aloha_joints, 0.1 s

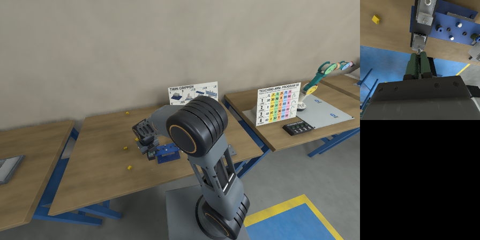R joints -38 21 115 0 44 10, 376 252 171, -1 0 -100, 47 -88 -1, 8. Torso joints 585. Base. Head -10 46. Camera 19 152 763, 68 -12 -72, -17 -98 0
[-0.671, 0.366, 2.013, 0.008, 0.765, 0.176, 0.09, 0.585, 0.000, 0.000, 0.000, -0.175, 0.803]

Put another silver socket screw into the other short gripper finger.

[-0.675, 0.373, 2.014, 0.008, 0.757, 0.180, 0.00, 0.585, 0.000, 0.000, 0.000, -0.172, 0.804]
